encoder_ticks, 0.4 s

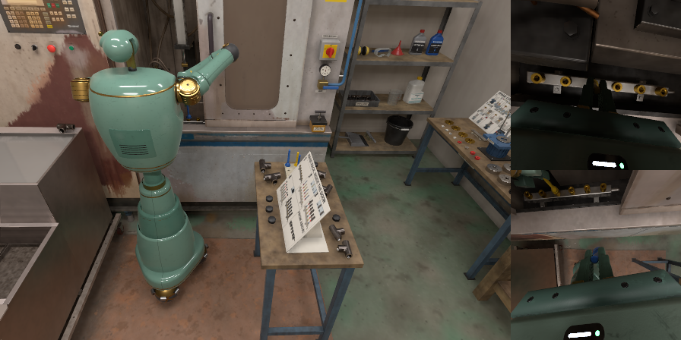R joints 124 41 -133 142 -139 70 -101, 358 -168 1164, 42 7 -91, 17 -99 0, 11. L joints 73 -2 -96 42 -136 65 -148, 623 17 1008, 42 -4 -91, -9 -100 0, 11. Torso joints 501. Base. Camera -1374 -475 1991, 79 -5 -61, -4 -100 3
3458,2514,535,3669,464,2842,895,11,2884,2028,956,2529,502,2786,367,11,501,0,0,2048

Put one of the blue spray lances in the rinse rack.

3458,2515,534,3667,466,2840,893,0,2869,2014,958,2495,507,2767,358,0,501,0,0,2048
